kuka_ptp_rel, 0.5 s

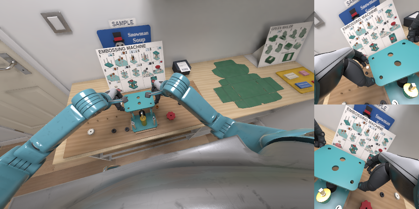R joints 25 18 -38 126 8 -97 58, 430 -85 181, 3 25 -97, 99 -14 -1, 49, tips 13 15 124, 24 79 125, 6 79 125. L joints 40 31 -56 126 18 -93 77, 430 85 180, 3 -24 -97, -99 -14 1, 49, tips 13 -15 124, 24 -79 125, 6 -80 125. Torso joints 382. Base. Camera 112 -17 624, 52 -13 -85, -24 -97 0

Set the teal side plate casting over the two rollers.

R: PTP_REL {A1 -5.08, A2 1.69, A3 -2.01, A4 8.00, A5 -3.42, A6 -3.02, A7 1.87}
R: GRIP(51.8)
R: SET_thumb({thumb_x 1.1, thumb_y -0.1, thumb_z -0.3})
L: PTP_REL {A1 -3.97, A2 1.51, A3 -1.74, A4 8.02, A5 -3.77, A6 -4.30, A7 2.77}
L: GRIP(52.8)
L: SET_thumb({thumb_x 2.5, thumb_y 1.1, thumb_z -0.3})
L: SET_index({index_x 0.6, index_y -1.0, index_z -0.2})
